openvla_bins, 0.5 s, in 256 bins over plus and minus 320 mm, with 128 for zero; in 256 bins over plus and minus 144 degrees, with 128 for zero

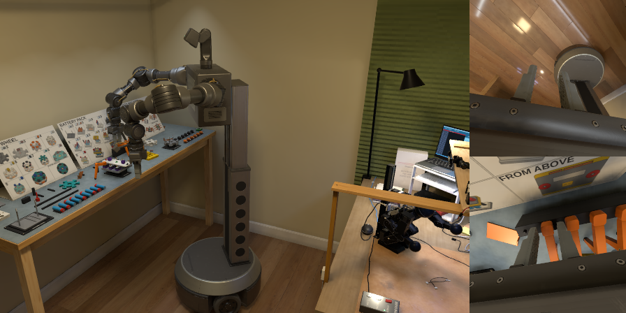R -762 -89 2473, 0 93 37, 43 -33 84, 29. L -437 80 1723, 0 93 36, -9 -36 93, 34. Base. Camera 900, 0 -93 -36

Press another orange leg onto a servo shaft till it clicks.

128 131 129 128 128 128 67 128 128 128 128 128 128 79 128 128 128
